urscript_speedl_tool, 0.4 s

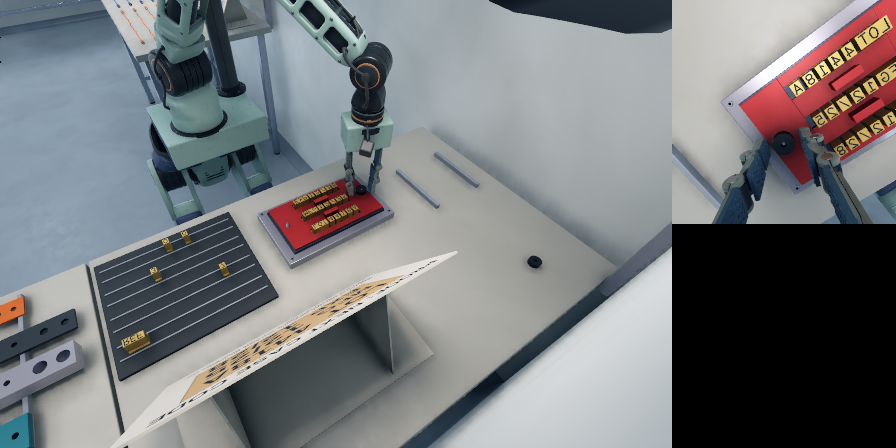R 65 565 608, 0 100 0, -98 0 -21, 39. Base. Camera 618, 1 76 65, 100 -1 0

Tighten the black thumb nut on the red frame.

speedl(in_tool([0.000, -0.001, -0.001, 0.00, 0.00, -0.02]), a=5)
rq_move(253)
set_base([0.000, 0.000, 0.000])
